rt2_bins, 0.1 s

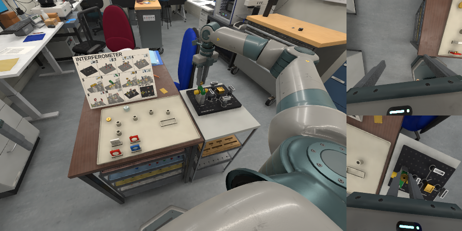R 621 -518 884, 1 1 -100, 0 -100 -1, 25. L 561 330 937, 0 0 -100, -1 -100 0, 128. Camera 124 -41 1338, 58 -34 -74, -50 -86 0

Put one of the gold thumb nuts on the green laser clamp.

0 128 128 128 128 128 128 255 128 128 128 128 128 128 0
